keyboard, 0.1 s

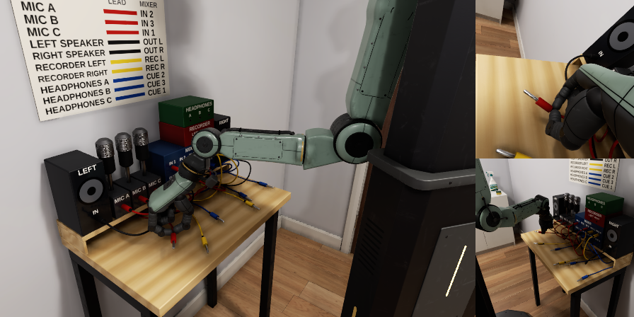R -160 498 660, 10 99 1, -97 10 -22, 0, tips 23 46 128, 25 65 130, 8 53 80, -14 50 71. Base. Camera 539, 1 39 92, 100 -2 0

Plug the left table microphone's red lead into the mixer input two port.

> d4 r6 w2 e6 l1 thumb 0 1 -1 index 0 -1 -1 middle 0 0 -1
